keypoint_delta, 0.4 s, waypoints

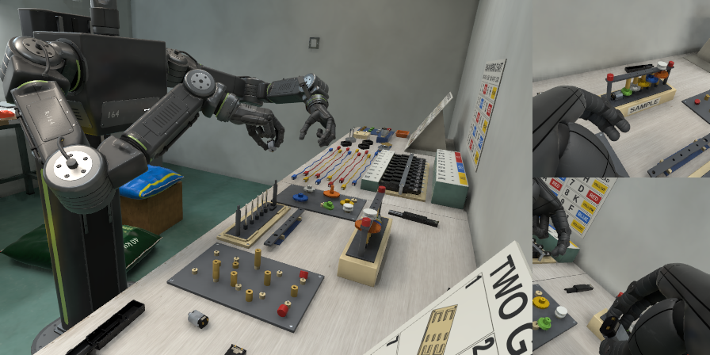R 21 187 787, 44 89 15, 90 -42 -12, 15, tips 13 25 104, 20 52 105, 6 53 105, -8 35 50, -18 34 45. L 134 197 909, -48 69 -54, -78 -6 62, 46, tips 12 -10 105, 20 -68 105, 5 -69 105, -8 -34 55, -18 -33 50. Base. Camera 377, 2 33 95, 100 -6 0

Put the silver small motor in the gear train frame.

R519501522474508462450526462t500506498i500498499m500497499r500499501l500500500 L505503482534547557532540540t500500500i500500500m500500500r500500500l500500500 B500500500
